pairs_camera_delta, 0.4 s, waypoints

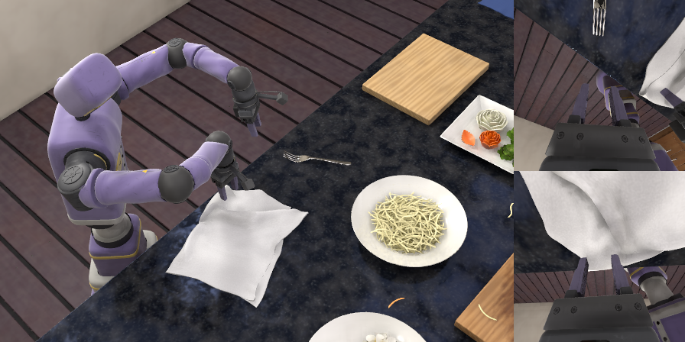R -75 53 1792, 11 69 72, -65 60 -47, 34. L -4 -122 1852, 23 67 71, -24 74 -63, 31. Camera 1440, -6 -65 -75

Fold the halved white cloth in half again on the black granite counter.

R: position x=+3 y=+29 z=+31 | L: position x=+0 y=+2 z=-1
